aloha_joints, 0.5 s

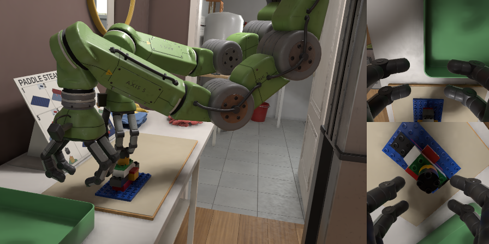R joints -45 33 25 44 135 127 46, 480 197 135, 0 0 -100, -69 73 0, 57, tips 18 -36 147, 18 36 147, -18 35 146, -18 -35 146. L joints 29 6 33 76 113 156 -97, 470 417 133, 0 0 -100, 100 -2 0, 42, tips 18 29 131, 18 -29 130, -18 -29 131, -18 29 130. Torso joints 815. Base. Camera 166 985 433, 18 -95 -26, -98 -20 6
[0.510, 0.110, 0.579, 1.328, 1.979, 2.714, -1.695, 0.33, 0.018, 0.029, 0.131, 0.018, -0.029, 0.130, -0.018, -0.029, 0.131, -0.018, 0.029, 0.130, -0.777, 0.569, 0.437, 0.774, 2.355, 2.221, 0.803, 0.45, 0.018, -0.036, 0.147, 0.018, 0.036, 0.147, -0.018, 0.035, 0.146, -0.018, -0.035, 0.146, 0.815, 0.000, 0.000, 0.000]

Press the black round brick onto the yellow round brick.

[0.510, 0.110, 0.579, 1.329, 1.980, 2.714, -1.695, 0.33, 0.018, 0.029, 0.131, 0.018, -0.028, 0.130, -0.018, -0.029, 0.130, -0.018, 0.029, 0.130, -0.705, 0.161, 0.848, 0.954, 2.105, 2.571, 0.480, 0.47, 0.018, -0.038, 0.147, 0.018, 0.038, 0.147, -0.018, 0.038, 0.146, -0.018, -0.038, 0.146, 0.815, 0.000, 0.000, 0.000]
